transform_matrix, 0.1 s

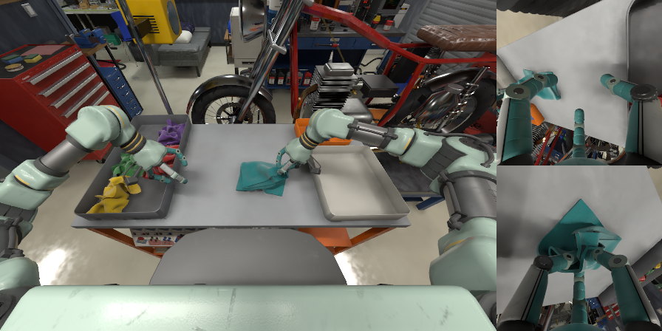R 488 -129 969, -1 40 -92, -1 92 40, 9, tips 0 -8 145, 12 9 146, -13 7 146. L 423 239 1023, 1 -42 -91, -27 87 -41, 75, tips 0 45 147, 39 -23 147, -39 -22 147. Base. Head 0 52. Camera 102 0 1486, 61 0 -79, 0 -100 0
right matrix: -1.000 -0.011 -0.005 0.488 -0.012 0.917 0.399 -0.129 0.001 0.399 -0.917 0.969; gripper: 0.009; thumb: 0.000 -0.008 0.145; index: 0.012 0.009 0.146; middle: -0.013 0.007 0.146
left matrix: -0.963 -0.269 0.005 0.423 -0.246 0.873 -0.422 0.239 0.109 -0.408 -0.906 1.023; gripper: 0.075; thumb: 0.000 0.045 0.147; index: 0.039 -0.023 0.147; middle: -0.039 -0.022 0.147
base: 0.000 0.000 0.000
head: 0.000 0.907

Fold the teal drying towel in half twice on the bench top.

right matrix: -1.000 -0.010 -0.006 0.487 -0.012 0.913 0.407 -0.133 0.002 0.407 -0.913 0.964; gripper: 0.011; thumb: 0.000 0.011 0.134; index: -0.013 -0.008 0.127; middle: 0.014 -0.008 0.127
left matrix: -0.963 -0.268 0.006 0.423 -0.245 0.872 -0.424 0.232 0.108 -0.410 -0.906 1.020; gripper: 0.074
head: -0.001 0.907
